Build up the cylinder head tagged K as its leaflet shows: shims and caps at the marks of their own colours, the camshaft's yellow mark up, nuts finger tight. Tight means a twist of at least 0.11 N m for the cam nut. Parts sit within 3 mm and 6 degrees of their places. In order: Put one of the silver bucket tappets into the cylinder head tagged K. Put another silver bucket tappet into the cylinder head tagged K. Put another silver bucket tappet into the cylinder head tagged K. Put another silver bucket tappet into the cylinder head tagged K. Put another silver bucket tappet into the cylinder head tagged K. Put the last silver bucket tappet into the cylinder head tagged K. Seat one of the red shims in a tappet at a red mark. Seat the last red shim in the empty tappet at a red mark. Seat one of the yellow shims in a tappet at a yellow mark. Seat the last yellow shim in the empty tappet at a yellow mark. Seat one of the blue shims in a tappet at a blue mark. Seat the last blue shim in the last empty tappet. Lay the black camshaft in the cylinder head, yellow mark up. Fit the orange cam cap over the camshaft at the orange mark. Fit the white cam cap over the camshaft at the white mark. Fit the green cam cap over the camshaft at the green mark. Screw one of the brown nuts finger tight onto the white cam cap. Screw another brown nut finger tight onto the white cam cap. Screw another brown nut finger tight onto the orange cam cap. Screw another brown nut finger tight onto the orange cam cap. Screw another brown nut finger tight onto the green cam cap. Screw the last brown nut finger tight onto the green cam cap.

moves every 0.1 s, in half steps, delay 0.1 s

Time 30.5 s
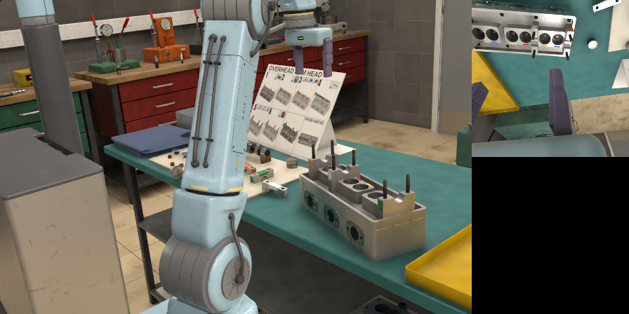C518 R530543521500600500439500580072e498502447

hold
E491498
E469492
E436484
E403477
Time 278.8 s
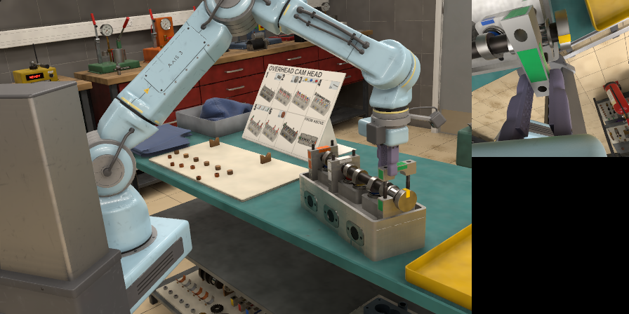C518 R564587471501600500535500406017e496503503

R500510500
R500500500
hold
hold
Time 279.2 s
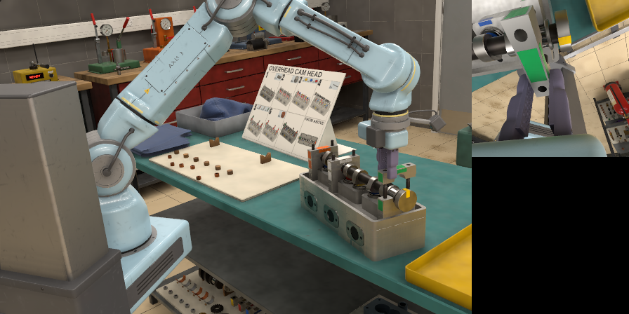C518 R563587470501600500535500406017e496503503

hold
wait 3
R500500500500502500500
hold
hold
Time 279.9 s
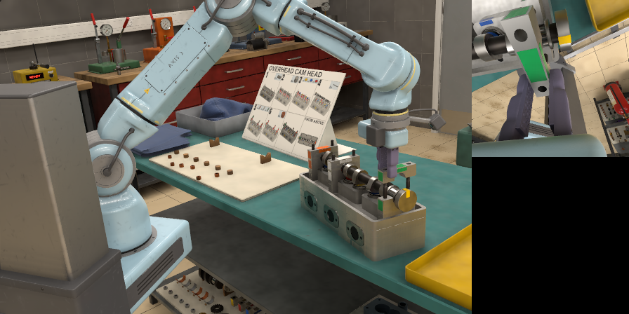C518 R563587471501600500534500406017e496503503

R498502499
R498506499
R500508500
R500506500
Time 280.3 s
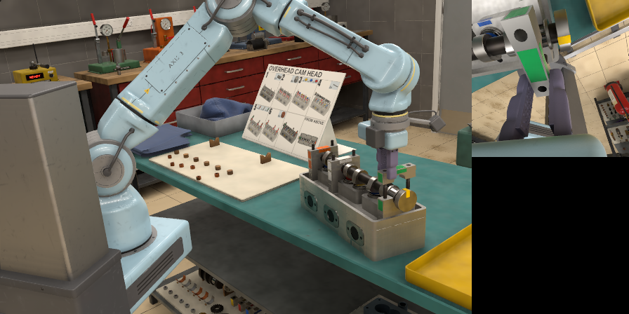C518 R563588470501600500534500406017e496503503

R500508500
R501510498
R500510500
R500508500
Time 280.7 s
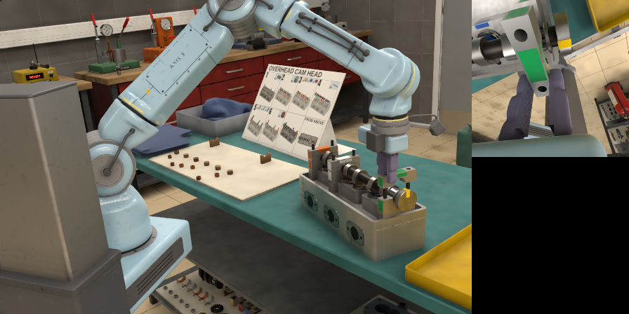C518 R563590470501600500534500406017e497504503

R500508500
R500510500
R500510500
R500508500
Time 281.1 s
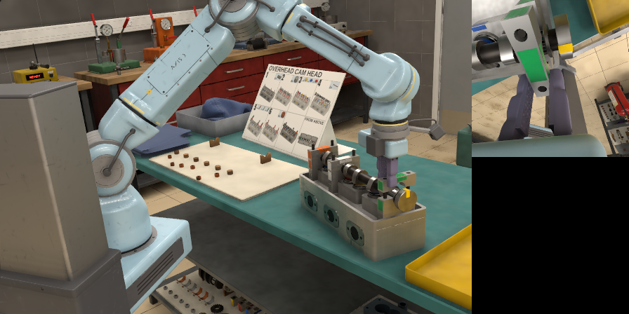C518 R563592470501600500534500406017e498505503

R500508500
R500510500
R500510500
R500508500
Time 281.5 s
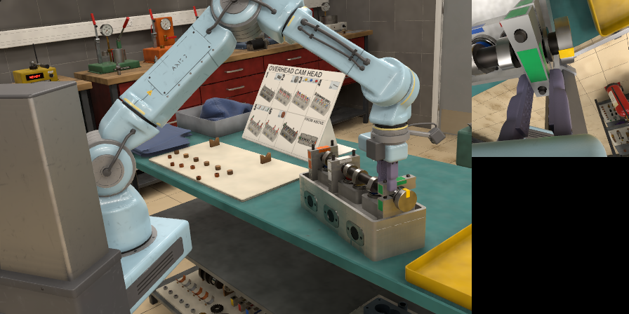C518 R563594470501600500534500406017e499506503

R499506502
R499506502
R502506501
hold
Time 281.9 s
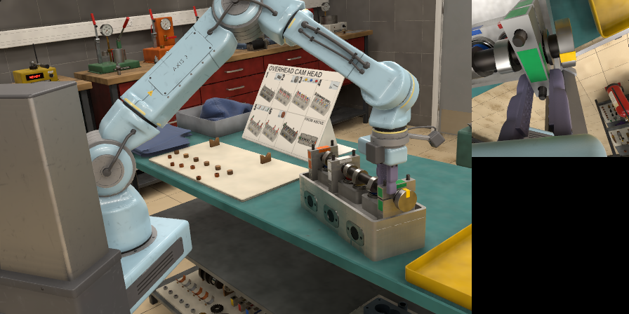C518 R563596470501600500534500406017e499507504

R500502500
hold
hold
R500500500500500500514
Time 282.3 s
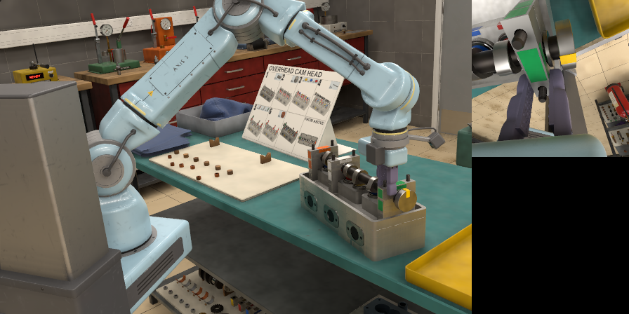C518 R563596470501600500534500406017e499507504

R500500500500500500505
hold
hold
hold
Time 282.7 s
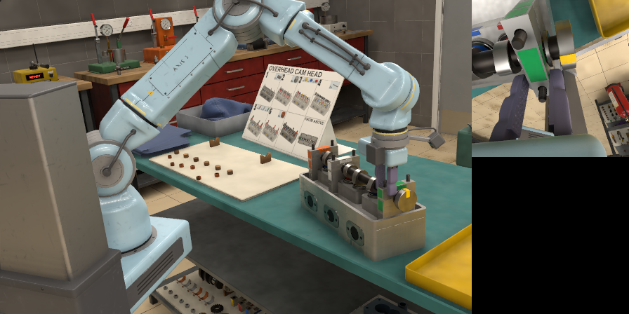C518 R563596470501600500534500406023e499507504

hold
R501500498
hold
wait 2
R500488500
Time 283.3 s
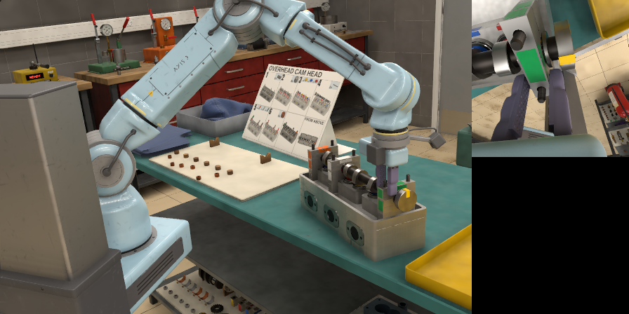C518 R564596470501600500534500406023e499507503

R500472500
R499454502
R495442506500498500500
R480438527500490500500
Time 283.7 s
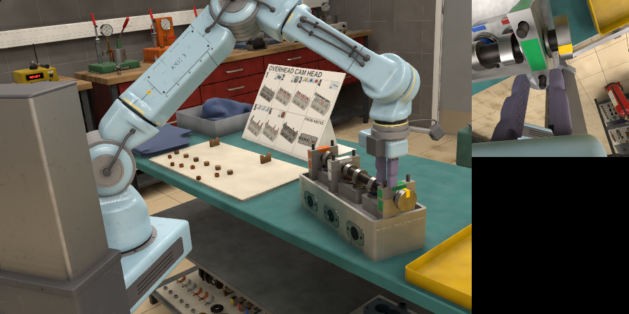C518 R563589470501600500534500406023e496503503

R461444551499480502497
R450456570499474502500
R446472578502470501500
R442486582502466501500
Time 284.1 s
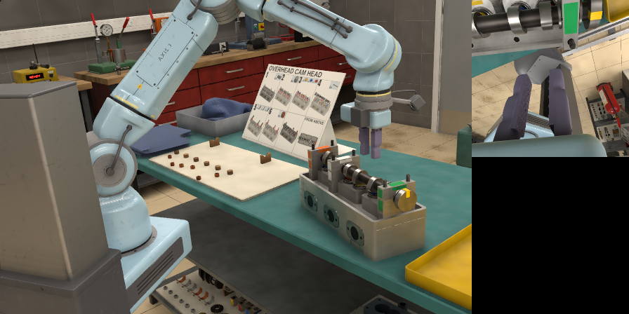C518 R555578482501600500549500413020e483493508

R441496584499466502500
R441500587499464502500
R441502587500464500500
R442502582500464500500
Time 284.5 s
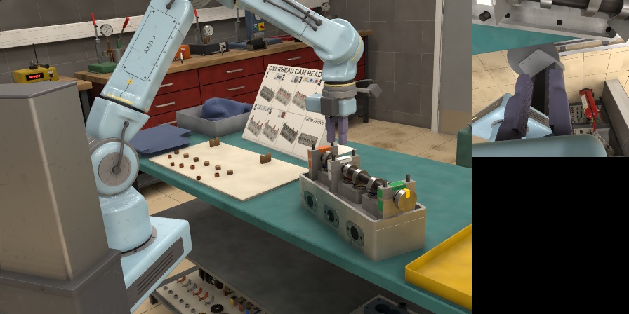C518 R543577499500600500568500427020e473488512

R442504582500464500500e452478505
R441504584502464501500
R440502582502464501500
R441504587500464500500
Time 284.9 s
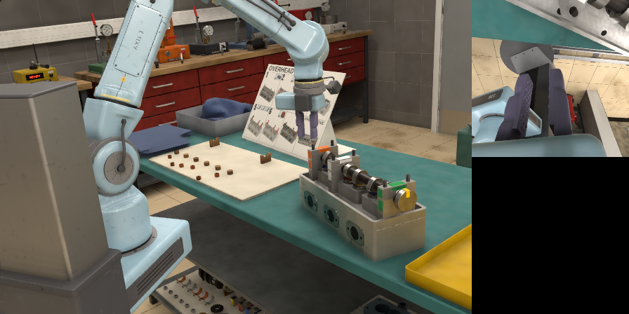C518 R529577519500600500587500451020e459482514

R444504583500464500500
R443504585500464500500
R441504584500464500500
R442508582499464502500
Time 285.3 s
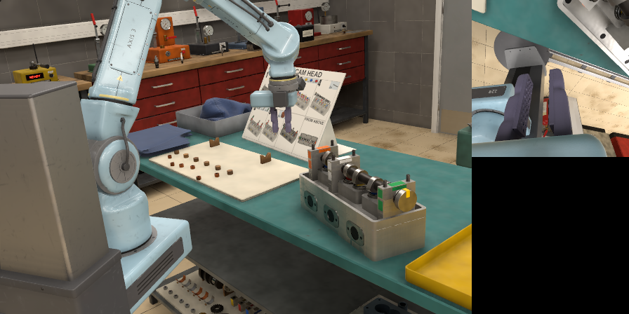C518 R517578537501600500597499476020e452480518

R445510582499466502500
R444518583502468501500
R441524584502470501500
R445530579500476500500
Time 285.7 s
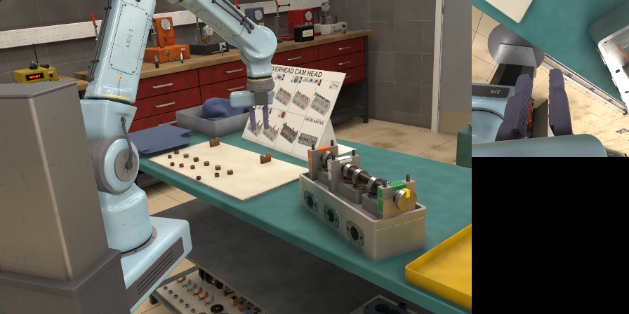C518 R504581555500600500600500501020e448481523

R445534582500480500500
R446540578500482500500
R448544576500484500500
R449546577500484500500
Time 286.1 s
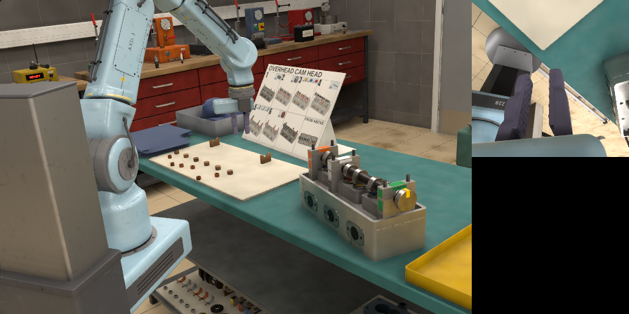C518 R492590572500600499599500517020e445486534

R449548577502484501500
R452548574503484500500
R451550571501484498500e493536549
R457562565500486500500
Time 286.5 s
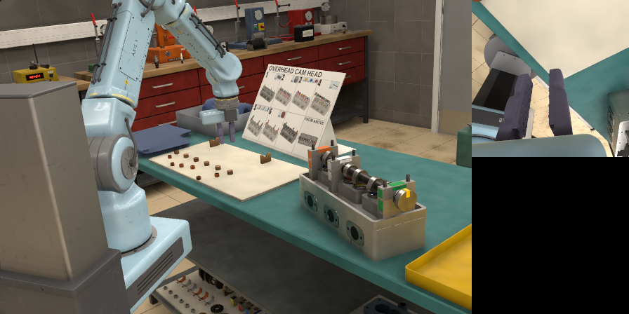C518 R481600589500600500596500528020e442494545

R465570552500488500500
R474572535
R485562521
R493548512502500501500
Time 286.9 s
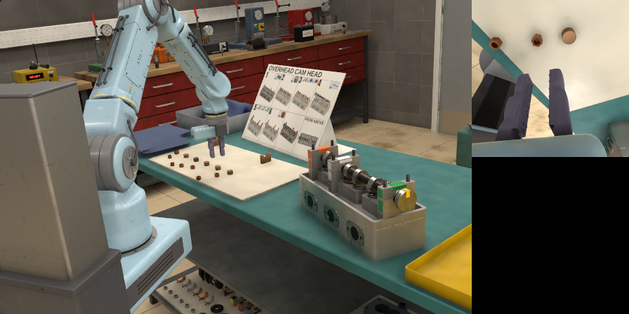C518 R474615599501600500594500535020e442504556

R495532506
R499516502
R500506500
hold
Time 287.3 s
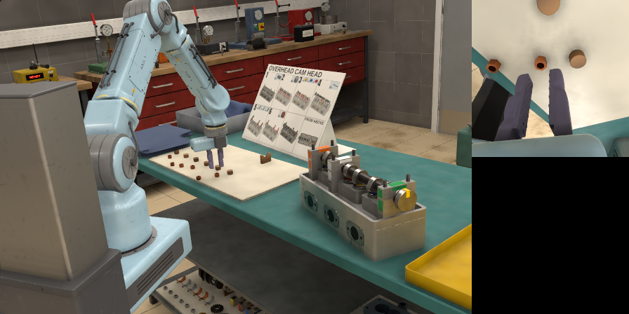C518 R474621600500600500594500535020e443507558

hold
R500502500
R500506500500498500500
R498510499500496500500
R497512497500496500500
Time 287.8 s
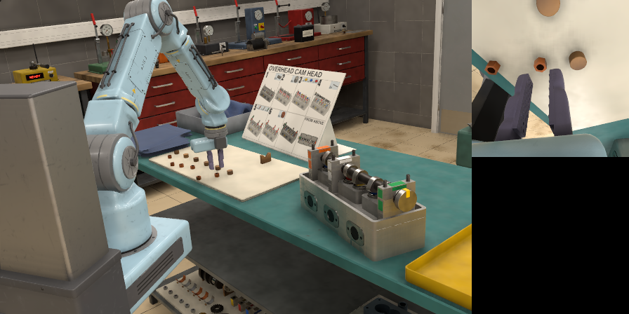C518 R473622600500600500593500536020e444507559

R496516499500496500500
R497520500500494500500
R498518499
R498514499
